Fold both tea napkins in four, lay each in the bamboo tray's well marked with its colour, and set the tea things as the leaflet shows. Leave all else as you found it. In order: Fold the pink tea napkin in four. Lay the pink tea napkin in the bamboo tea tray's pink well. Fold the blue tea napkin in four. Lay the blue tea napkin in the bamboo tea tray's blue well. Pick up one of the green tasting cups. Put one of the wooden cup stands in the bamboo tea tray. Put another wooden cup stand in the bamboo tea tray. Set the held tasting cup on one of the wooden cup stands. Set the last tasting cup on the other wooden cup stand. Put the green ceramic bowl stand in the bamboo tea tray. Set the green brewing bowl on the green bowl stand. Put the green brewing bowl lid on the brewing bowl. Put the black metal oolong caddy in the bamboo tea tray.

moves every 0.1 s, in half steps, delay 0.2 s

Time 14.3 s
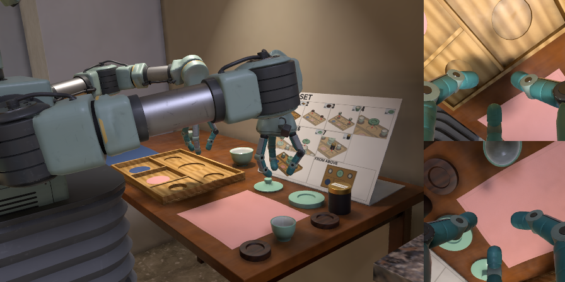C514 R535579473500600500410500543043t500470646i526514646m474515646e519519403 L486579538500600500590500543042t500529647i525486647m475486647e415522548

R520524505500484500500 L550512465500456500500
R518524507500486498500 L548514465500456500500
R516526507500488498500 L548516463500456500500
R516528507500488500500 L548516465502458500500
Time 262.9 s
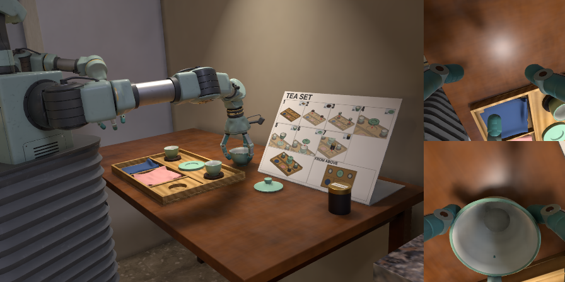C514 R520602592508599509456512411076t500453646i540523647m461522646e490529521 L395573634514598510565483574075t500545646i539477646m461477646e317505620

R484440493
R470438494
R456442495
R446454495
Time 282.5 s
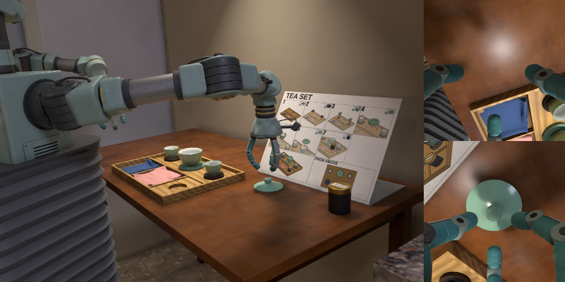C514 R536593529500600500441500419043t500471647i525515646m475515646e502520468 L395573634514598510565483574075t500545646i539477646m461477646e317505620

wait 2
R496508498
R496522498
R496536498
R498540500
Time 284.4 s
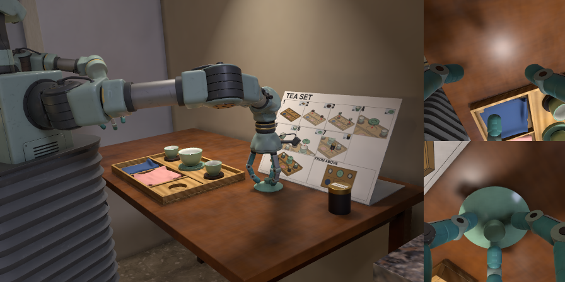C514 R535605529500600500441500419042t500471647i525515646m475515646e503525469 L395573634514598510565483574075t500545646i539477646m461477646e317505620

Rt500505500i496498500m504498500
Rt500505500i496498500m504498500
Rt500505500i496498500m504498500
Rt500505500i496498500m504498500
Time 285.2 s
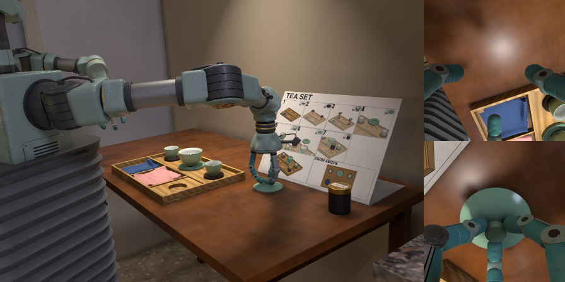C514 R536605529500600500441500419021t500483647i517511647m484510646e503525469 L395573634514598510565483574075t500545646i539477646m461477646e317505620

Rt500509497i491494496m506497496
Rm505497497
hold
Rt500506498
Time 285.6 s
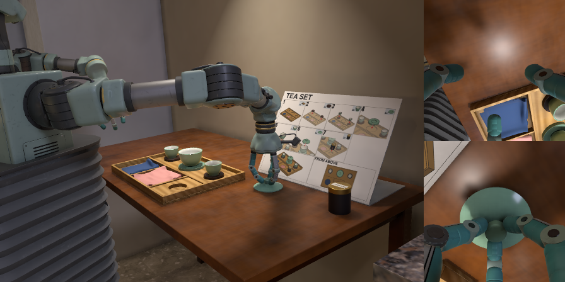C514 R535605529500600500441500419019t500484646i517510647m486509646e503525469 L395573634514598510565483574075t500545646i539477646m461477646e317505620

Rm506496497
Rt500508497i490493495m508495496
R498492498i489493495
R498486498
R498478498
R496468500
R496456500
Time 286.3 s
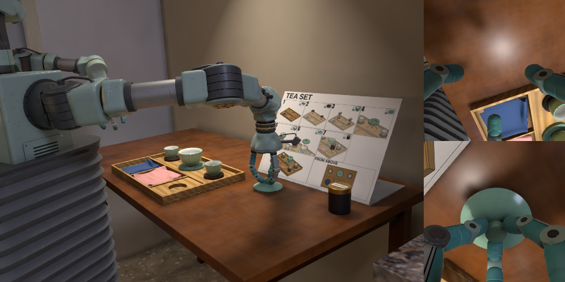C514 R536604529500600500441500419019t500484647i516510647m486509646e503525469 L395573634514598510565483574075t500545646i539477646m461477646e317505620

R496456500t500509496i489492494m509494495
Rt500510495i488491493m511493494
Rt500511495i487491492m512493493
R498494498i486490492
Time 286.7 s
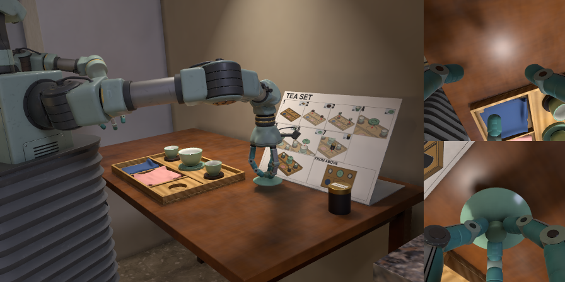C514 R535599529500600500441500419019t500484647i516510647m486509646e503522468 L395573634514598510565483574075t500545646i539477646m461477646e317505620

hold
hold
R490480507
R479462517
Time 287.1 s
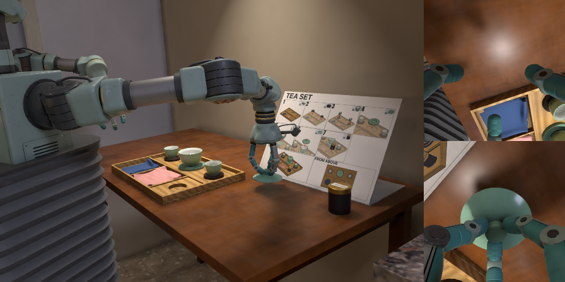C514 R536597529500600500441500419018t500484647i516510646m486509646e502522468 L395573634514598510565483574075t500545646i539477646m461477646e317505620

R464442530
R454434539
R445436547
R439448552500498500500
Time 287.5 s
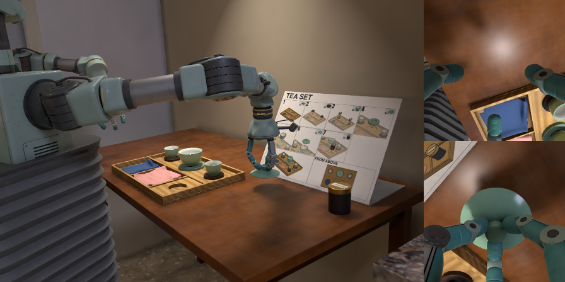C514 R533593531500600500441500419018t500484647i516510646m486509646e502520469 L395573634514598510565483574075t500545646i539477646m461477646e317505620

R435460556498496500500
R430466560500494500500
R426468564500494500500e495474556
R422470565500494500500
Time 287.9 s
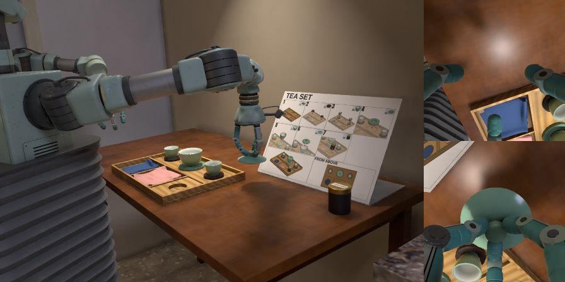C514 R524584540500600500442500419018t500484647i516510646m486509646e502516473 L395573634514598510565483574075t500545646i539477646m461477646e317505620

R420474567500494500500
R420478569500494500500
R420484569500492500500
R422488569
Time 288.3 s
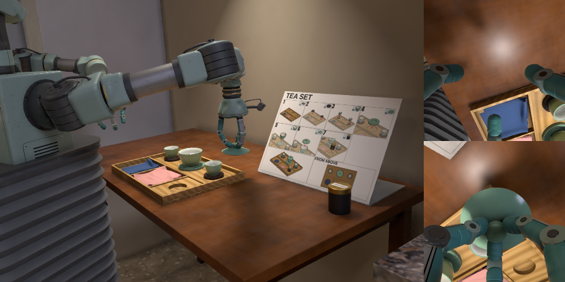C514 R512580551500600500445500417018t500484647i516510646m486509646e501511481 L395573634514598510565483574075t500545646i539477646m461477646e317505620

R422490569502492500500
R424492568502494500500
R424496568502492502500
R424496568500492502500
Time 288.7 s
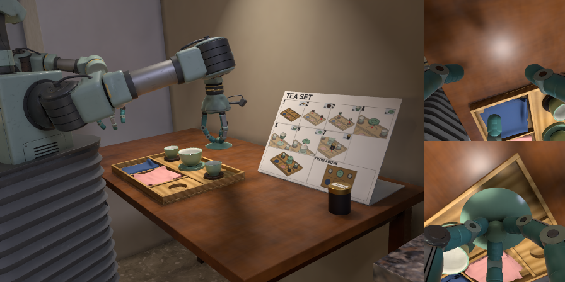C514 R498578563501600500448500415018t500484647i516510646m486509646e499509492 L395573634514598510565483574075t500545646i539477646m461477646e317505620

R422498567500492500500
R424498566500492500500
R430500558
R443504551502494500500
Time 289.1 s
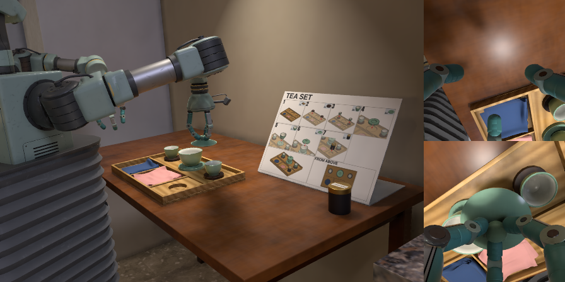C514 R486577574500600500452500412018t500484647i516510646m486509646e495509505 L395573634514598510565483574075t500545646i539477646m461477646e317505620

R456508537
R468510528
R481506515500498500500
hold
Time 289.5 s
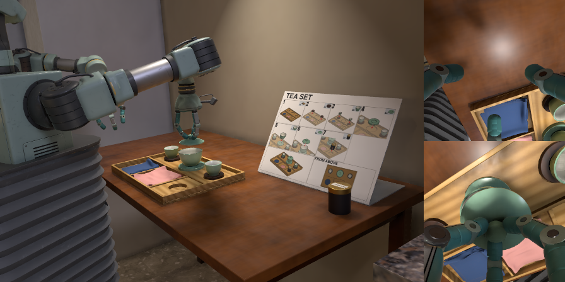C514 R475579584500600500455500411018t500484647i516510646m486509646e491509515 L395573634514598510565483574075t500545646i539477646m461477646e317505620

hold
hold
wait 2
R500498498
hold
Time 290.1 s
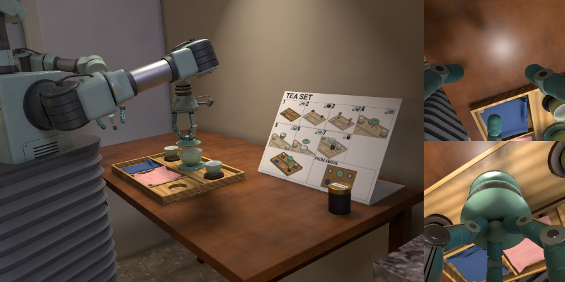C514 R473580586500600500456500410018t500484647i516510646m486509646e490510518 L395573634514598510565483574075t500545646i539477646m461477646e317505620

R500498496
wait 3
R500504498
R502512498
R502520498
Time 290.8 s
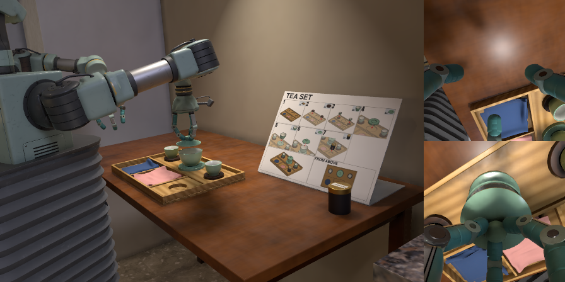C514 R473580586500600500456500410018t500484647i516510646m486509646e490510517 L395573634514598510565483574075t500545646i539477646m461477646e317505620

R502522498
R500518498
R500514498
R498510498
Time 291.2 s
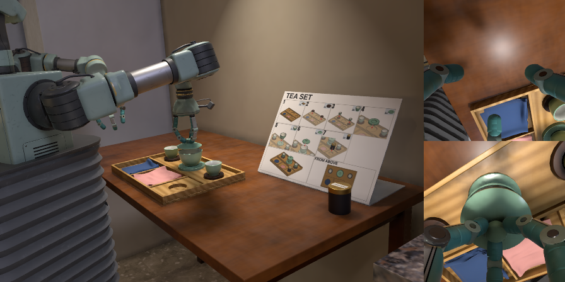C514 R474583586500600500456500410018t500484647i516510646m486509646e490512518 L395573634514598510565483574075t500545646i539477646m461477646e317505620

R498506498
hold
hold
hold
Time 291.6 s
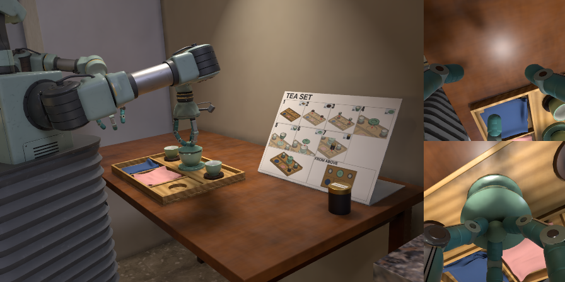C514 R474585586500600500456500410018t500484647i516510646m486509646e490513518 L395573634514598510565483574075t500545646i539477646m461477646e317505620

R498500498
R500504498
R500506498
R500506498
R498504498
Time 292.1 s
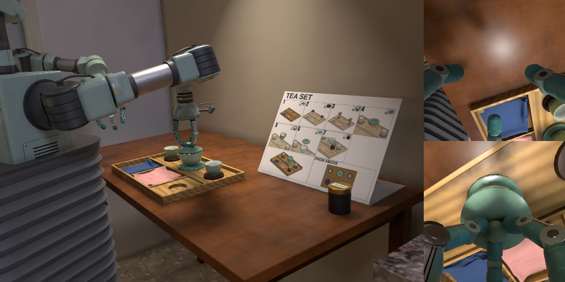C514 R474586586500600500456500410018t500484647i516510646m486509646e491514518 L395573634514598510565483574075t500545646i539477646m461477646e317505620

R498504498
hold
Rt501511495m511493495
hold
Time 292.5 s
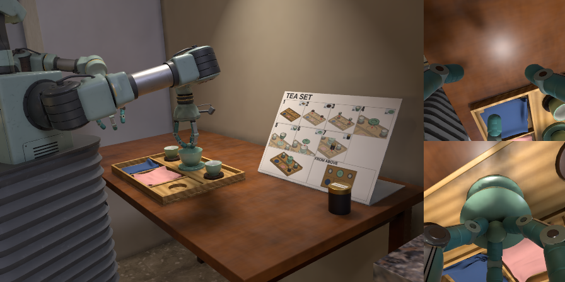C514 R474587586500600500456500410018t500484646i516510646m486509646e491514518 L395573634515598510565483574075t500545646i539477646m461477646e317505620

hold
R500500498t501506498i493495497m505496497
R500498498t500499500i499500500m500500499
Rt500498500i501501500m499501500
Rt500497500i502501500m498501500
R498496498t500497500i503501500m497502500
R498492498t500491500i507504500m493504500
R498482498t500484500i514507500m486508500
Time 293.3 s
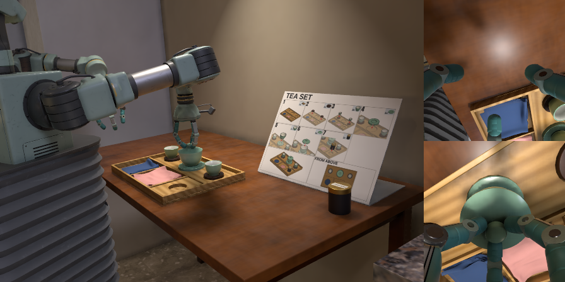C514 R474587586500600500456500410023t500482647i518511647m484510646e491514518 L395573634514598510565483574075t500545646i539477646m461477646e317505620

R498470498t500478500i520511500m480511501
R500456496t500483500i515508500
R502450494m490505500
R504460494
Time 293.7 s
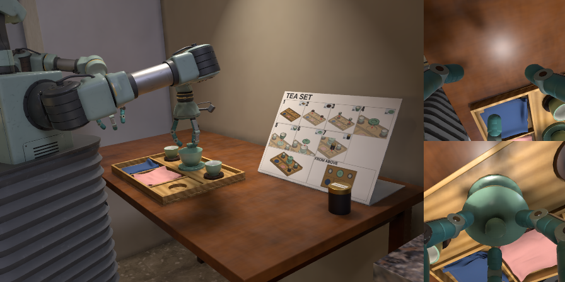C514 R474584586500600500456500410059t500463647i533519647m469519647e490513518 L395573634514598510565483574075t500545646i539477646m461477646e317505620

hold
Rt500499500
hold
R498498498
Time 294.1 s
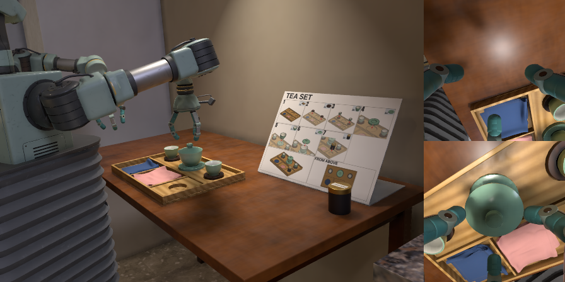C514 R475579585500600500456500410071t500457647i538522647m462522647e490509517 L395573634515598510565483574075t500545646i539477646m461477646e317505620

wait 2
R513494481t500497500i503501500m497502500
R530492462500502498500
R554486435i502501500
R569484418500502496500
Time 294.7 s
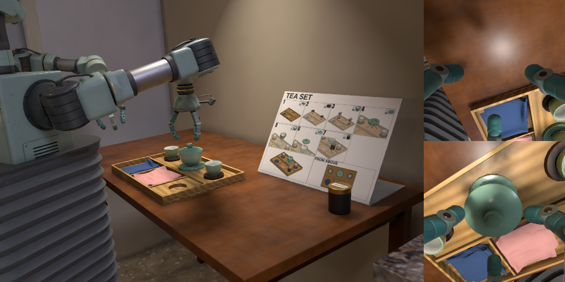C514 R475578584500600500456500410074t500455647i539523647m461522647e490509516 L395573634515598510565483574075t500545646i539477646m461477646e317505620

R580486407500502498500
R582490405500502498500
R582494405500504498500e523498409
R582498405500504496500
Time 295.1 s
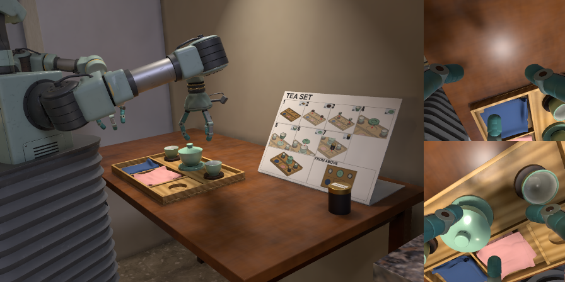C514 R487576571502600500455501411077t500453647i540523647m460523647e496508503 L395573634515598510565483574075t500545646i539477646m461477646e317505620

R582498405
R582500405498502496500
R582500407498502496500
R582500407498502494500
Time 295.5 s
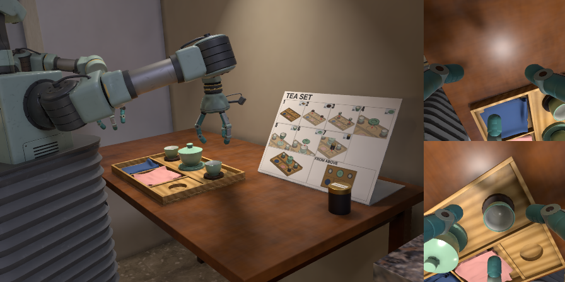C514 R502576555503600501453502412077t500453647i540523647m459523647e500508487 L395573634514598510565483574075t500545646i539477646m461477646e317505620

R582498407500504496500
R582498405500504496500
R582498405500504496500
R582500403
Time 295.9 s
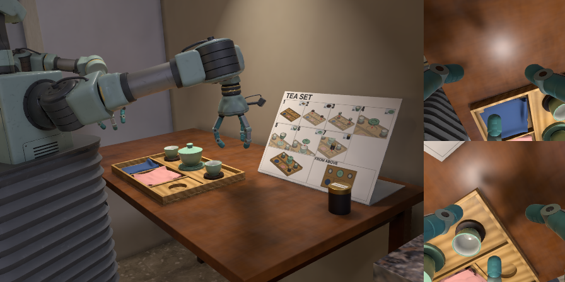C514 R516577540505600501452503412077t500453647i540523647m459523647e501511472 L395573634514598510565483574075t500545646i539477646m461477646e317505620

R580500405500502496500
R580500405500502496500
R580500407498502494500
R582500407
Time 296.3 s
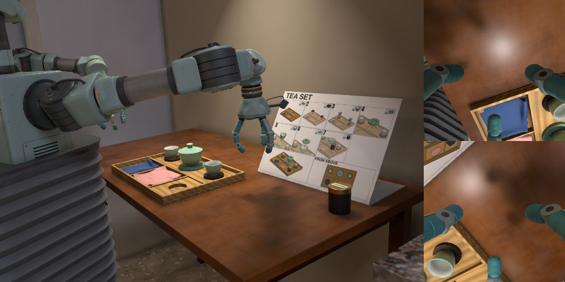C514 R531577524507600501451504413077t500453647i540523647m459523647e500514459 L395573634514598510565483574075t500545646i539477646m461477646e317505620

R584502407498502496500
R584502405500502496500
R584502407500502496500
R584504407500502494500
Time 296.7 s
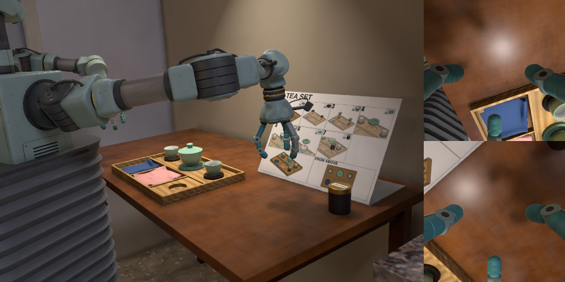C514 R545578508509600500450505414077t500453647i540523647m459523647e499518451 L395573634514598510565483574075t500545646i539477646m461477646e317505620

R584508409
R581512411
R571516420498502496500
R560520431
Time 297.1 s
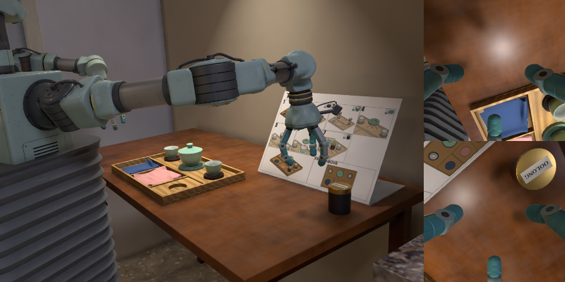C514 R560580493511599501449507414077t500453647i540523647m459523647e498520448 L395573634514598510565483574075t500545646i539477646m461477646e317505620

R545522449
R534522464500500498500
R519514479
hold
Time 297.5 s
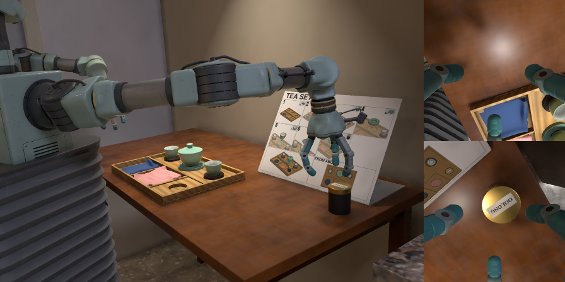C514 R571584482512599500448507415077t500453647i540523647m459523647e499522451 L395573634514598510565483574075t500545646i539477646m461477646e317505620

hold
hold
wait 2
R494496500
R492494500
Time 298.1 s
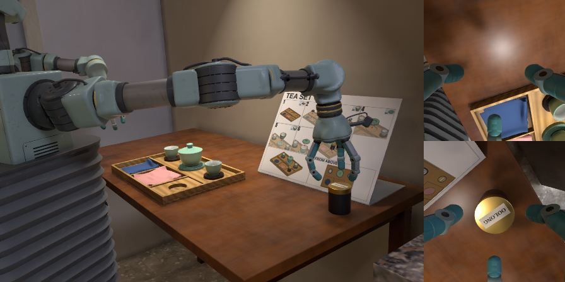C514 R573585480513599501449507415077t500453647i540523647m459523647e500522453 L395573634514598510565483574075t500545646i539477646m461477646e317505620

hold
R494494500
hold
hold
R498512500
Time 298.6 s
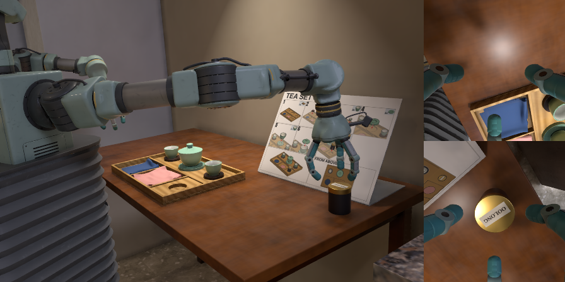C514 R573585480513599501448507415077t500453647i540523647m459523647e500522452 L395573634514598510565483574075t500545646i539477646m461477646e317505620

R500526500
R502542500
R502546500
R502546498
R502544498
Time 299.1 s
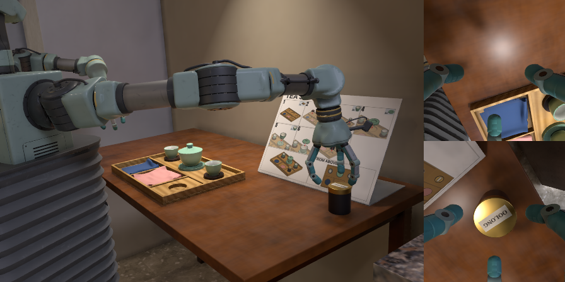C514 R573589480512599500448507415077t500453647i540523647m459523647e500524453 L395573634514598510565483574075t500545646i539477646m461477646e317505620

R500536498
R500528500
R498518500
R498510500
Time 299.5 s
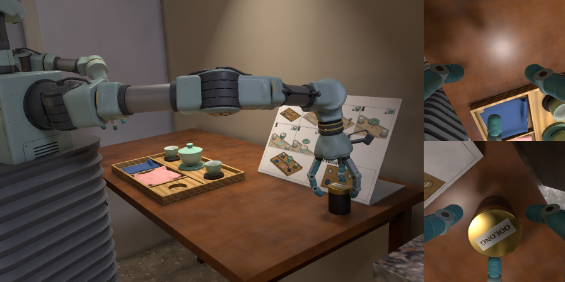C514 R574597480512599500448507415077t500453647i540523647m459523647e501527455 L395573634514598510565483574075t500545646i539477646m461477646e317505620

hold
R496500500
hold
hold
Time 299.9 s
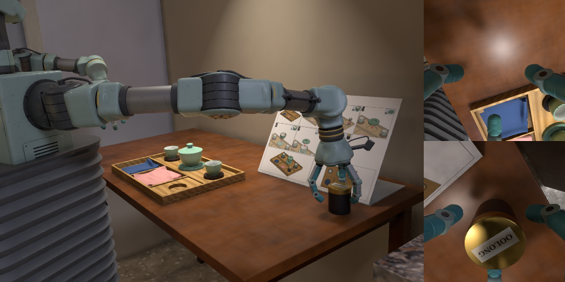C514 R574601480512599501449507415077t500453647i540523647m459523647e501528456 L395573634514598510565483574075t500545646i539477646m461477646e317505620

hold
Rt500504500i496498500m504498500
Rt500505500
Rt500505500i495498500m504497500
Rt500505500i495497500m504497500
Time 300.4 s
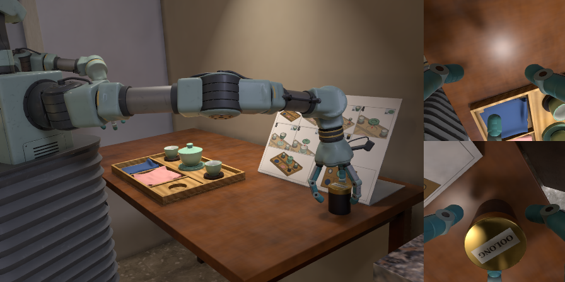C514 R574601480513599501449507415074t500455647i539522647m461523647e501529456 L395573634514598510565483574075t500545646i539477646m461477646e317505620

Rt500506500m504497500
Rt500506500i496497500m504498500
Rt500506500i495497500m504498500
Rt500506500i495497500m505498500
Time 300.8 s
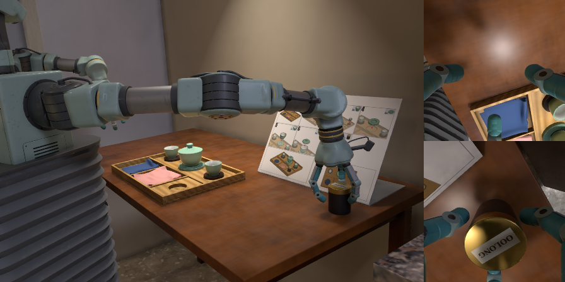C514 R574601480513599501449507415062t500462647i534520647m465520647e501529456 L395573634514598510565483574075t500545646i539477646m461477646e317505620

Rt500506500i495497500m504498500
Rt500501500i500500499m504497500
Rm504497500
Rt500505498i495496498m504498499
Rt500510497i489494497m507496497
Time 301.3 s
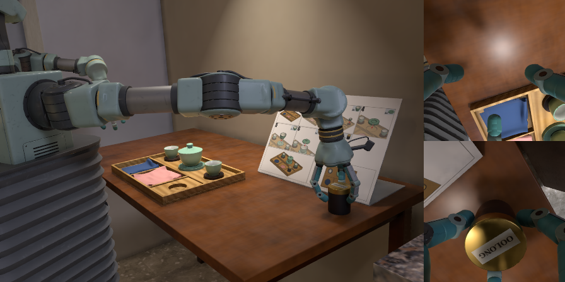C514 R574601480513599501449507415054t500466647i531518647m470517647e501529456 L395573634514598510565483574075t500545646i539477646m461477646e317505620

Rt500512496i486492496m510495496
Rt500511497m510494497
Rt500510497i488492497m510494497
Ri489492497
R496492500t500514495i483489494m516491494
R496490498t500516495i480487492m519489493
R496484498t500517495i479486492
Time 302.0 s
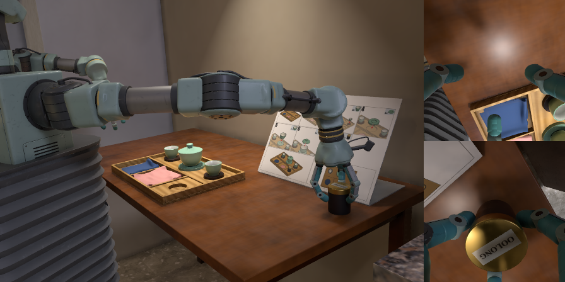C514 R574601480513599500449507415051t500468646i530518646m471517646e501529456 L395573634514598510565483574075t500545646i539477646m461477646e317505620

R496478498
R496468500
R496456500
R494456500
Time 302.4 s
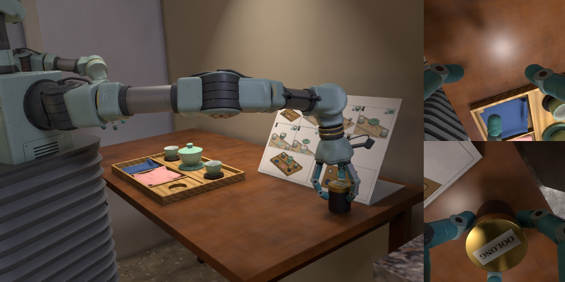C514 R574599480513599501448507415050t500469647i529518646m472517646e501528456 L395573634514598510565483574075t500545646i539477646m461477646e317505620

R494468500
hold
hold
hold
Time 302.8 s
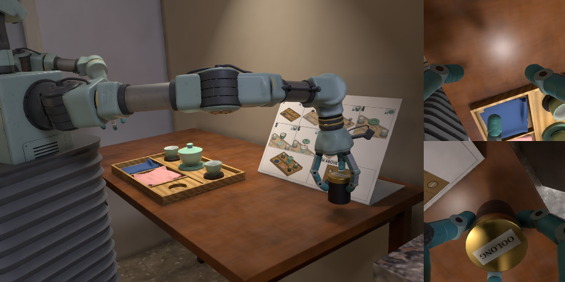C514 R574593480513599501449507415050t500469647i529518646m472517646e501526455 L395573634514598510565483574075t500545646i539477646m461477646e317505620

R480488507
R461478516
R438466528
R422462539
R411468547
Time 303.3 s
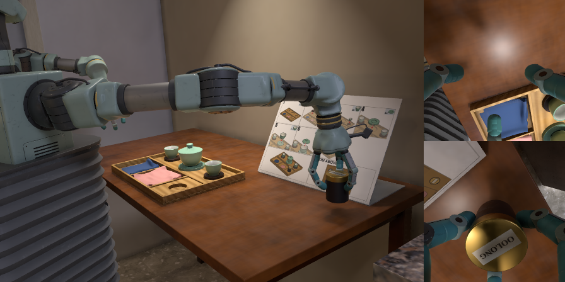C514 R572592481512599500449507415050t500469647i529518646m472517646e500525452 L395573634514598510565483574075t500545646i539477646m461477646e317505620

R407476551
R407486551
R405490550t500516494i480486492m519490492
R403492550
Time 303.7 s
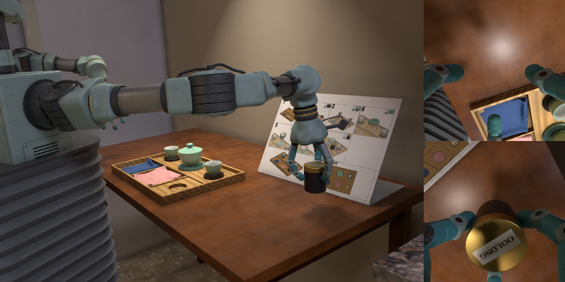C514 R559587488513599501449507415050t500469647i529518646m472517646e497525442 L395573634514598510565483574075t500545646i539477646m461477646e317505620

R401490552
R403490552
R405492552
R405494552
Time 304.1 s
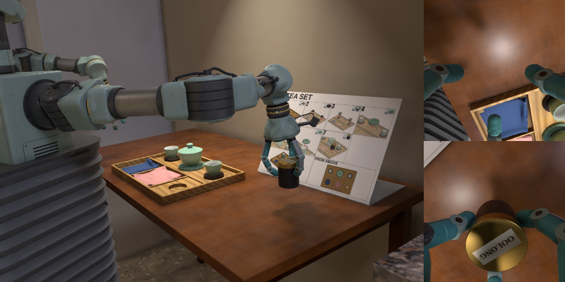C514 R543586497513599500449507415050t500469647i530518647m472517646e495527438 L395573634514598510565483574075t500545646i539477646m461477646e317505620

R403496552
R401496550
R401496550
R403496548e512480537
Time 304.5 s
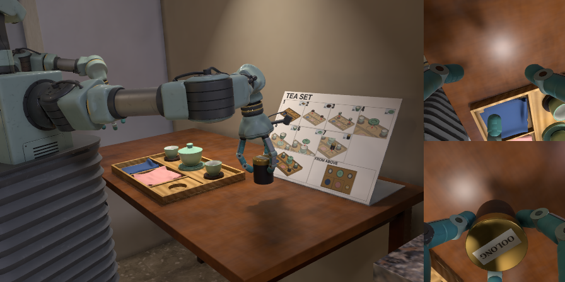C514 R527586506513599500448507415050t500469647i530517647m472517646e496527439 L395573634514598510565483574075t500545646i539477646m461477646e317505620

R403496548
R401496546
R399496546
R397498544
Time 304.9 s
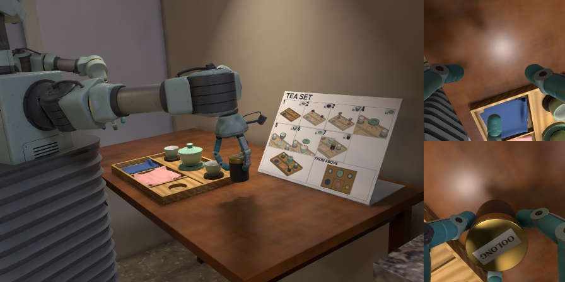C514 R511586514513599500449507415050t500469647i530517647m472517646e497524444 L395573634514598510565483574075t500545646i539477646m461477646e317505620

R397498544
R397498542
R397498542
R399500540e511478591
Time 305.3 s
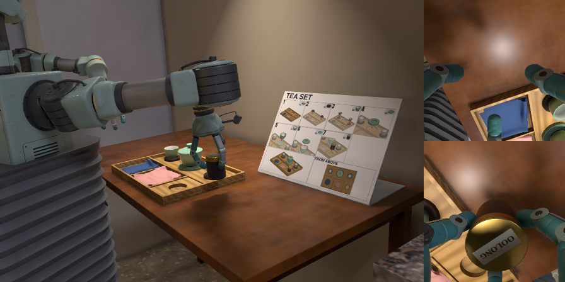C514 R494586522513599500448507415050t500469647i530517647m472517646e500521453 L395573634514598510565483574075t500545646i539477646m461477646e317505620

R401504540e508480597
R410508535
R422512529
R441514522
